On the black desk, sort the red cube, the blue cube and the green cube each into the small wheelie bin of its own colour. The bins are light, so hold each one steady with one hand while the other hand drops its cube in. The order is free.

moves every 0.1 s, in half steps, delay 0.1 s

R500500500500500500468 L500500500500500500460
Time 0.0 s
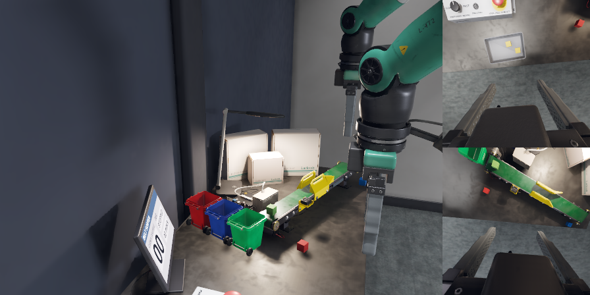C520 R579574477500600500536500593080e603469440 L558584379500600500536500593080e577479341

R493506493500500502500 L491502496502502502500
R482514481501500504500 L475506488505504505500
R463530458502500510500e502540459 L457510480508506509500
R446546431503498514500e509564429 L448512473510508512500
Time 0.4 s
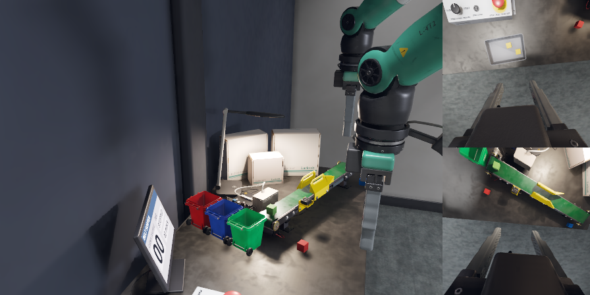C520 R577575474498600501536500593048e603471438 L555585378498600502537499593040e577481338

R433554407504498520500 L443510470511508516500
R426552390506498523500 L440506465513510516500
R428542377509498527500 L440500463514510518500
R432528368509498527500 L442494460514510518500
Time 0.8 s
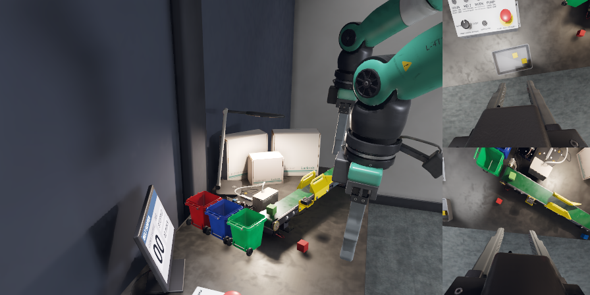C520 R566583459488599503535501594048e606484422 L546586373491599509542496591040e578487328

R439514361510498529500 L445490458514508518500
R445502360510498529500 L449484457513508516500
R450490357510498529500 L449480457513508516500
R454482356509498527500 L453478454511508514500
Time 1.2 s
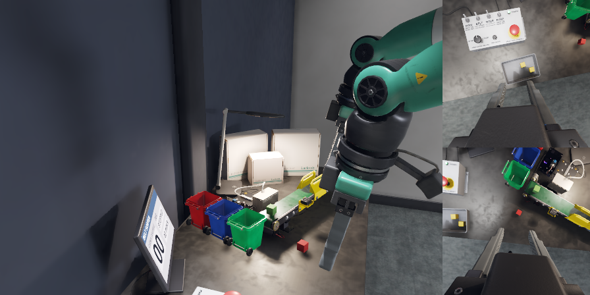C520 R557584438474596509534500594048e616494403 L538584366483597516547493588040e582492317

R458476355507498525500 L453476454511508514500
R458472355507498525500 L453476454511508514500
R460470357507498525500 L453474454511506516500
R462468357509498525500 L455474456511506516500
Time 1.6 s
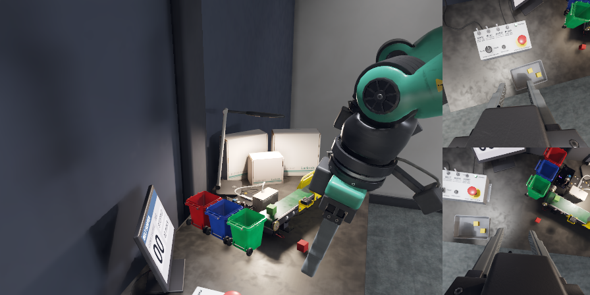C520 R551580416462592513533500594048e627496393 L530580359477594523551492586040e585495309

R462466357509498525500 L455472454511506514500
R462466355507496525500 L455472454511506514500
R462464355507496525500 L455472454511506514500
R462464355507496525500 L455472454511506514500
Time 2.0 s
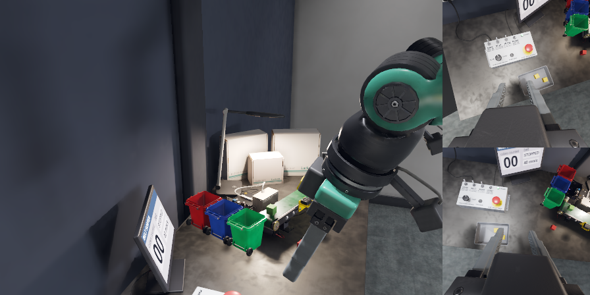C520 R546575394451585517532499595048e631497390 L523576352471591530554490583040e589496304

R465466360507498525500 L457474457511506514500
R467468372506498523500 L460476461510506512500
R475474399503498518500 L470482469508504511500
R484482438
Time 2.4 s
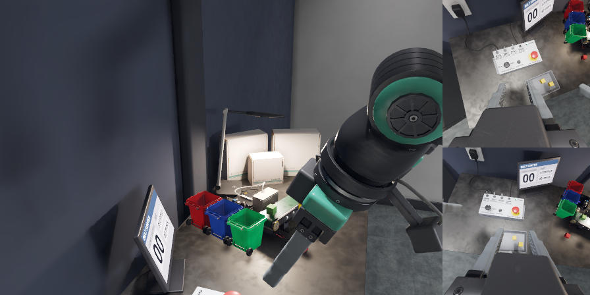C520 R541570374441578520531499595048e626496386 L517572346466587536558489581040e590496301

R492492471 L490494492
hold
hold
hold
hold
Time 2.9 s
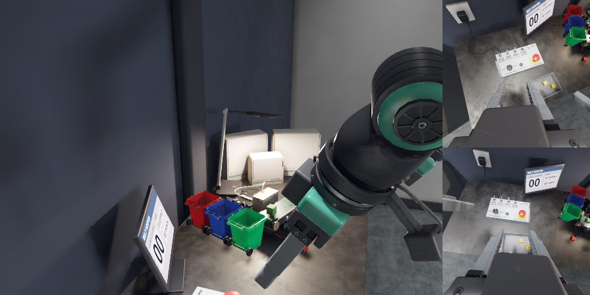C520 R540569370439577519530500595048e625496385 L516572345464586537558490581040e590496301

R500500500 B501498499
B504491498
B510481496
B515471493
B520461491
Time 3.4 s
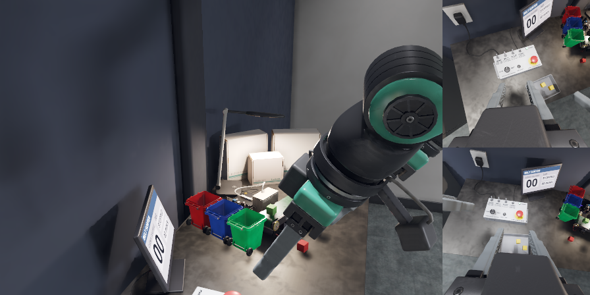C520 R539569378439577520532500595048e625496392 L515572353465586537559490580040e589496308

B524453489
B528445488
B530440486
B531437485
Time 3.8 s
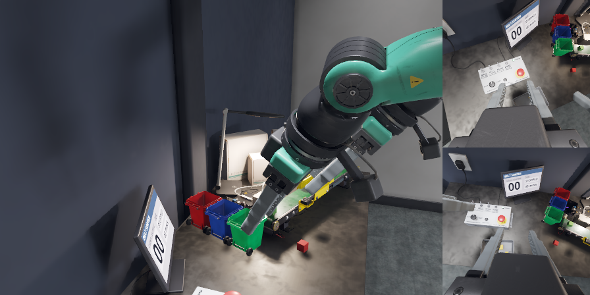C520 R538569403440577522535500594048e624496415 L513572379466586538561490578040e586496332

B532435484
B533435485
B532436485
B530440486
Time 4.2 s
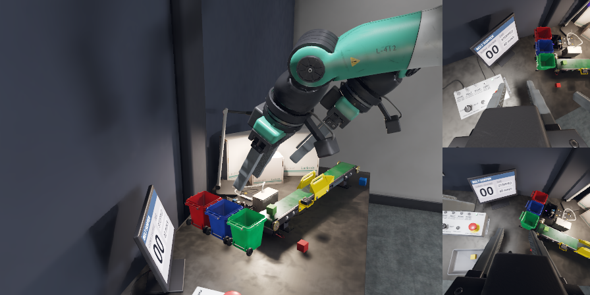C520 R538569436441577525539500592048e625496443 L512572413468586539565490576040e583496362

B528445487
B525452489
B521460490
B515469492
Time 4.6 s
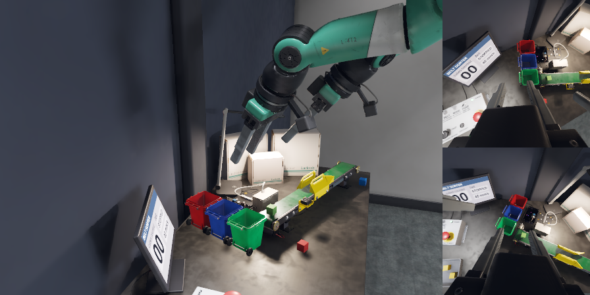C520 R539569461442577526541500591048e626496465 L512572438469586541567490573040e581496386

B510479495
B505489498
hold
hold
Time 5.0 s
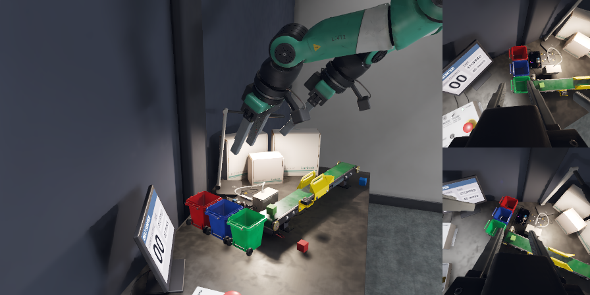C520 R540569468442577527542500591048e626496472 L513572446469586541568490573040e581496392

hold
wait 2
R500502500 L500502500
R500508500e500508500 L500508500e500508500
R500520500e500520500 L500520500e500520500
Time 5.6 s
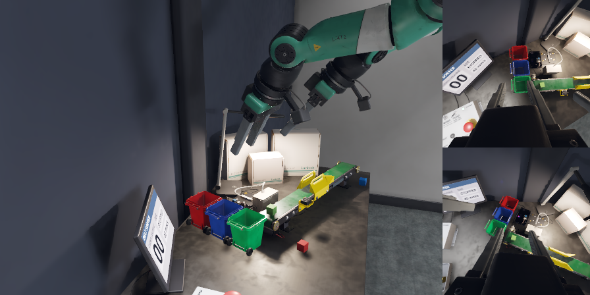C520 R540570467442577527542500591048e626496471 L513572445469586541568490573040e581496392

R500536500e500538500 L500536500e500538500
R500552500e500550500 L500552500e500550500
R500566500e496556499 L500566500e496556503
R500568500e496558499 L500568500e496558503
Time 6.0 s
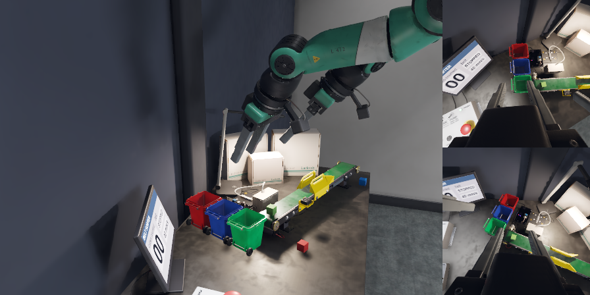C520 R540576467442577527542500591048e626503471 L513579445469586541568490573040e581503392

R500568500e496558499 L500568500e496558503
R500562500e498558498 L500562500e498558500
R500558500e500558500 L500558500e500558500
R500556500e500558500 L500556500e500558500
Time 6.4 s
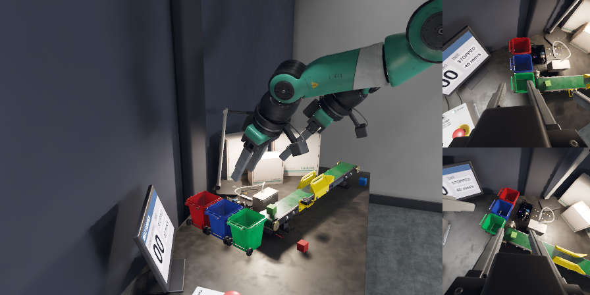C520 R540587467442577527542500591048e626511471 L513589445469586541568490573040e580512393

R500556500e500558500 L500556500e500558500
R500558500e500558500 L500558500e500558500
R500558500e500558500 L500558500e500558500
R500556500e500558500 L500556500e500558500
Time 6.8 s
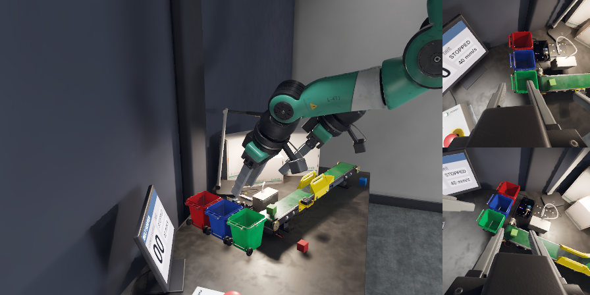C520 R540596467442577527542500591048e626520471 L513598445469586541568490573040e580521393

R500556500e500558500 L500556500e500558500
R500556500e500558500 L500556500e500558500
R500558500e500558500 L500558500e500558500
R500556500e500558500 L500556500e500558500
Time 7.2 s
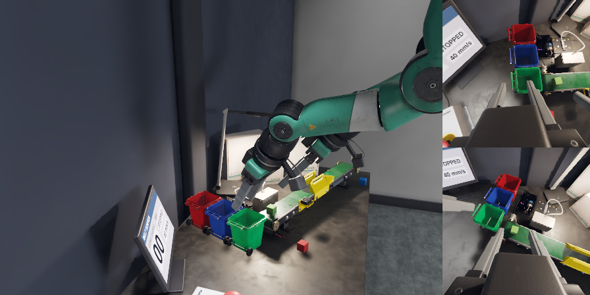C520 R540604467442577527542500591048e626529471 L513607445469586541568490573040e580530393

R500550500e504558501 L500548500e504558497
R500538500e507552503 L500536500e504550497
L500522500
hold
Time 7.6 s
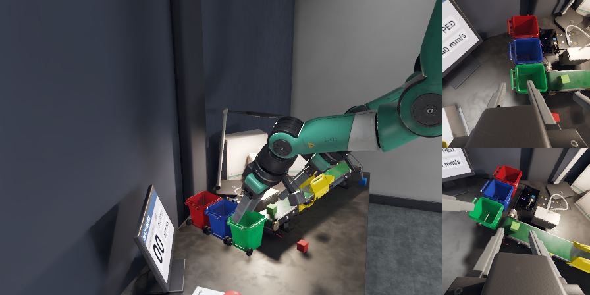C520 R540611467442577527542500591048e626537471 L513613445469586541568490573040e581538392

hold
hold
hold
R485520505 L493506503
R469540508 L485512509
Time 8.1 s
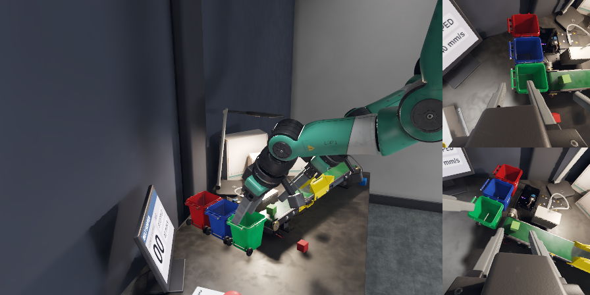C520 R539612467442577527542500591048e626538471 L513614445469586541568490573040e581538392

R458556514 L480526514
R460558514500498502500 L483538516
R470552514 L490548512
R481542510 L496548509
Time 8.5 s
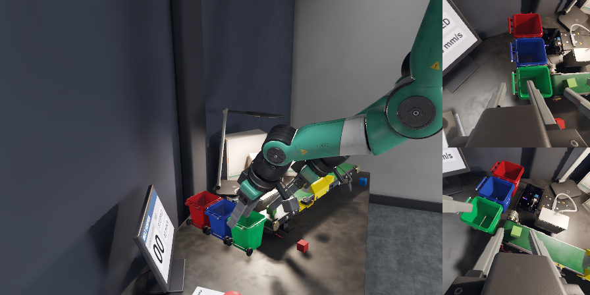C520 R533620470441576527542500591048e615535468 L510619448469586541568490573040e576537395

R489528504 L497536507
hold
hold
R500502500500500498468 L500502500500500500476
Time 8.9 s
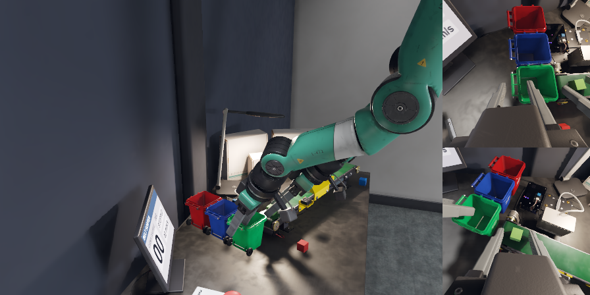C520 R532624470441576527542500591048e609533467 L510623448469586541568490573040e573536397

hold
hold
hold
L500500500500500500495
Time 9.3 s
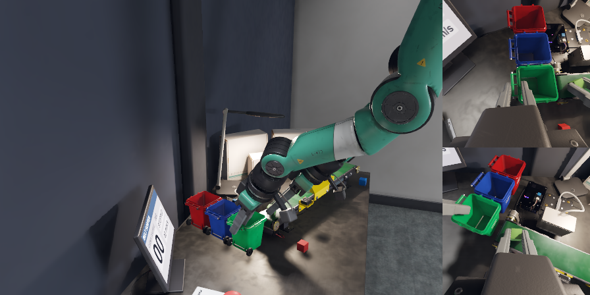C520 R532624470442577527542500591020e609533467 L510623448469586541568490573019e572536397

hold
R500500500500500500495
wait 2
R495488497504486497500
R493474493505472493500
R488464490508460490500
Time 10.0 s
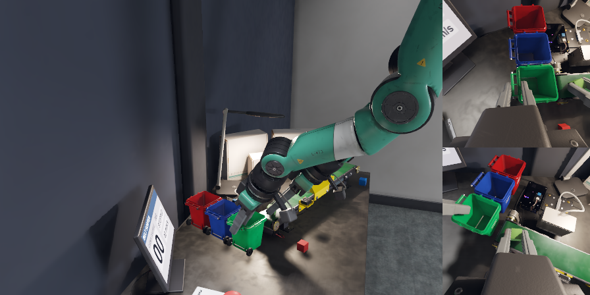C520 R531623470442577526539499592019e611534468 L510623448469586541568490573018e572536397

R486460488508456490500
R482460483508454490500
R480462481509452492500
R478464480509452492500
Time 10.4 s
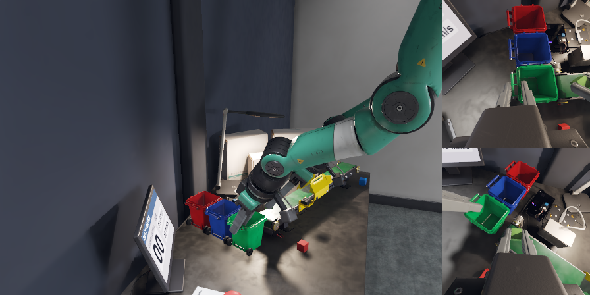C520 R529617468441579516517494598019e616536471 L510623448469586541568490573018e572536397

R475470478509452494500
R475476476509452496500
R473482475509452496500
R470490473509452496500
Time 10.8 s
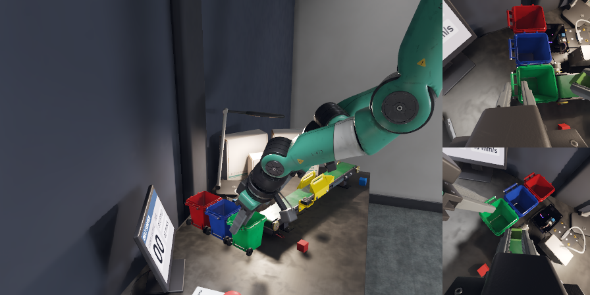C520 R526612465441581504492489599019e616536472 L510623448469586541568490573018e572536397

R470498471510452498500
R470510469508452498500
R472520469508452500500
R472530469508452500500
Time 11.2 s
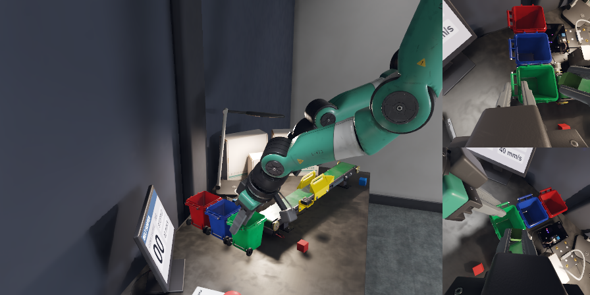C520 R521612460443582493467484593019e609534472 L510623448469586541568490573018e572536397

R472534473508454500500
R480526481506468501500
hold
hold
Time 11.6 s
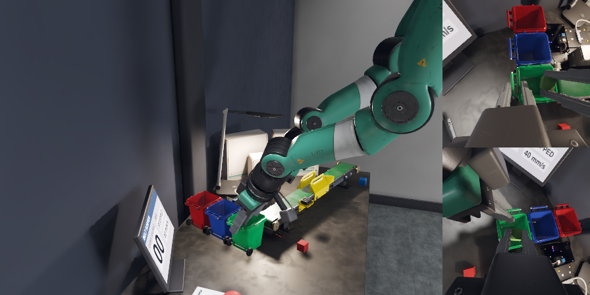C520 R517617456445582484447480583019e599529472 L509623448469586541568490573018e572536397

R502502498500498500500
hold
hold
R500500500
hold
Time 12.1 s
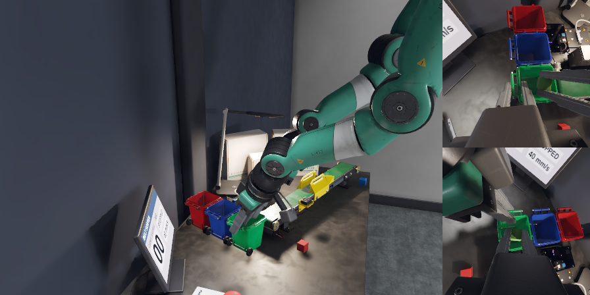C520 R517617456445582483446480582019e599529472 L510623448469586541568490573018e572536397

R500500500500500500515
R500500500
hold
hold
R503500504
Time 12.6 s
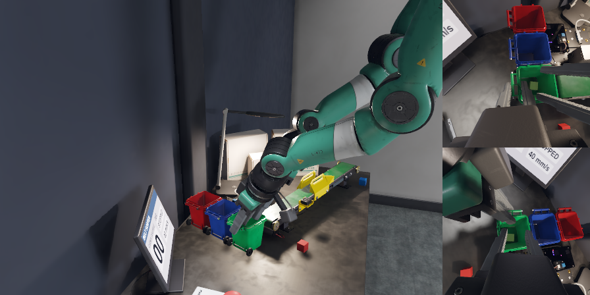C520 R517617456445582483446480582034e599529472 L510623448469586541568490573018e572536397

R519492517500506498500
R539484533497512496500
R562476549499518494500
R574472559499522494500 L502500500500500500522
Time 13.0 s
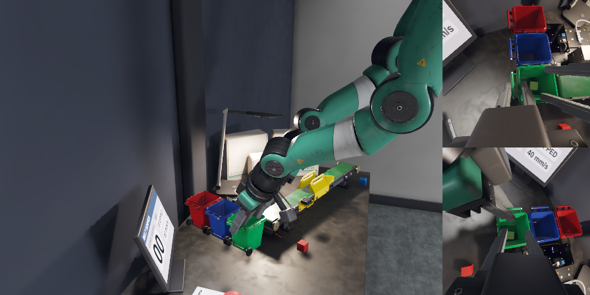C520 R520616459445582485449481584034e607533473 L509623448469586541568490573018e572536397

R584474565499526494500
R586476567499528494506
R588482569499528494500
R590484566499528494500 L498498500
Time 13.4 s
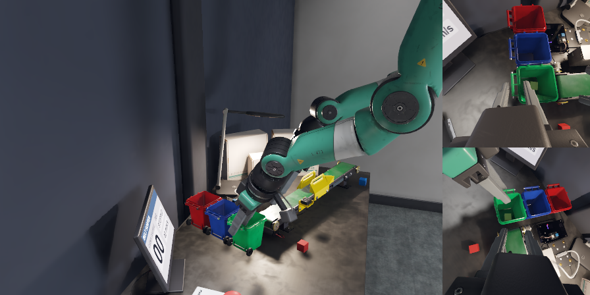C520 R533612468446584491459483590034e624538476 L510623448470586541568489573040e573536397

R595488571499530494500 L494486503500500502500
R602490574498532492500 L491472506503500504500
R609492581498534492500 L489456508505500505500
R614494584498536492500 L485446509505498507500
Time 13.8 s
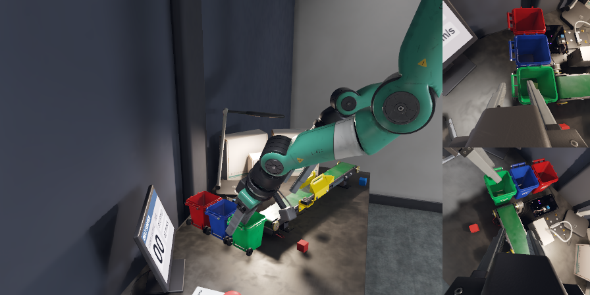C520 R547610479449586499473486595040e639539475 L509621449469585542568490572040e574537396

R618498585498538492500 L486442511508498509500
R618500585501538494500 L484442513508498509500
R618506585500538492500 L484446513508500509500
R618510585500538492500 L482448514508500509500
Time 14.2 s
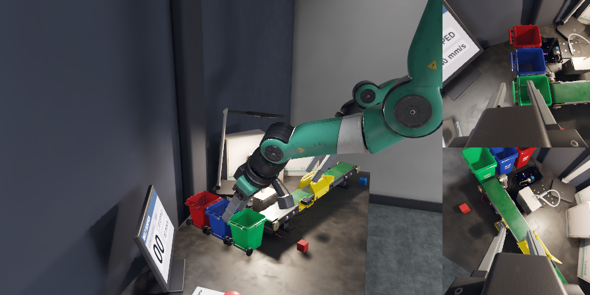C520 R565609492452588507492487599040e651537471 L507612450465582545568490573040e577537395

R617516588498540492500 L484450513508498509500
R617522588499540494500 L484452513508498509500
R617528588499540496500 L485454515508498509500
R614532586501540496500 L485454515508500509500
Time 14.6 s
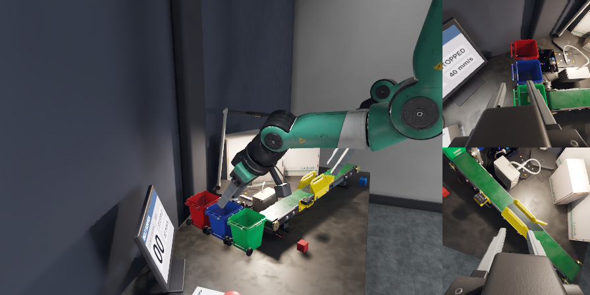C520 R583612506458589515511489599040e654535460 L504604452461579547568490573040e579538394

R614536586501540496500 L485454515508500509500
R614538586501540496500 L486454513510498508500
R614540586502540498500 L486456513510498508500
R612540586502540500500 L486458513508498509500
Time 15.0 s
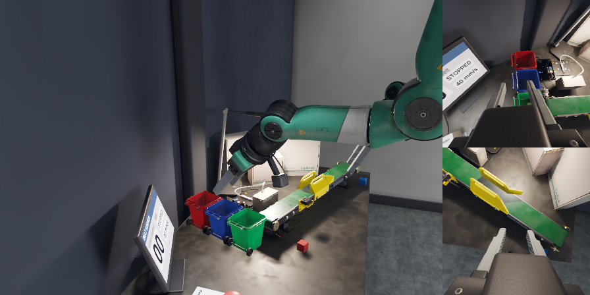C520 R600617519463590523531489594040e644535455 L502597455457575551568490573040e580538393

R604536578500536500500 L486460513507498507500
R591532570500532500500 L488466512505500507500
R564522549500522498500 L492476510
hold
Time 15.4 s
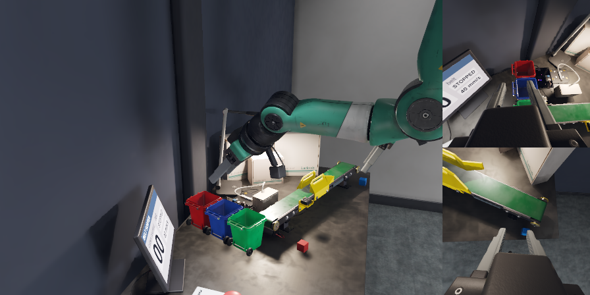C520 R615622531467590529548490587040e636537460 L500591457454571553568490573040e580538393

hold
hold
hold
hold
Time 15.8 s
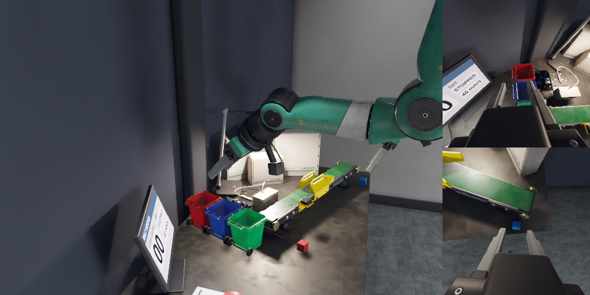C520 R619623533469590530551489585040e635537461 L500590457454571553568490572040e580538393

R497522505
R494544509500498500500
R488560514
R487562517500496500500
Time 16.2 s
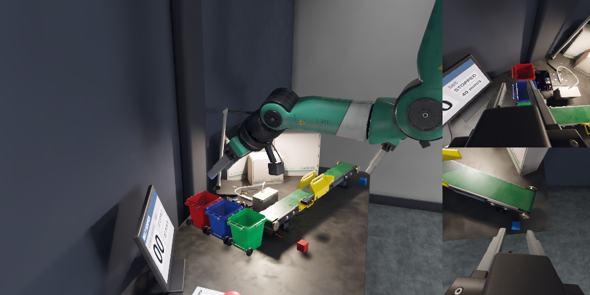C520 R618627534469590530551489585040e636538465 L500590457454571553568490572040e580538393

R487556515
R490546510
R493530505
hold
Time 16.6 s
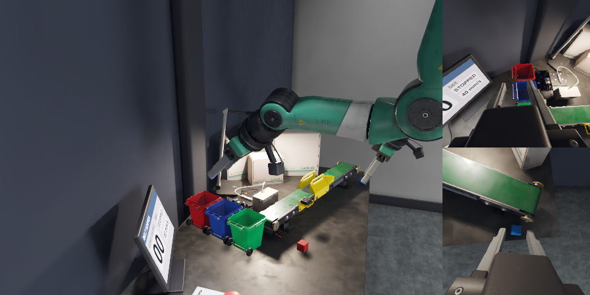C520 R616636536468590530550489586040e636539473 L500590457454571553568490572040e580538393

R500506500
R500502500500500500476
hold
hold
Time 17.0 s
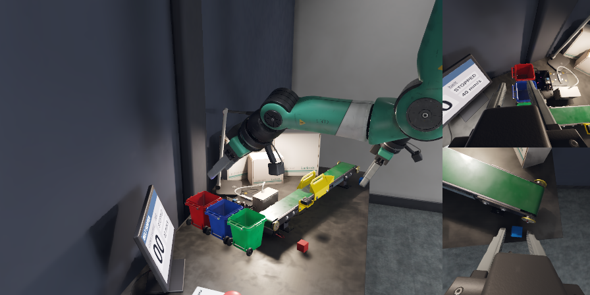C520 R616637536468590530550489586038e636539474 L500590457454571553568490572040e580538393

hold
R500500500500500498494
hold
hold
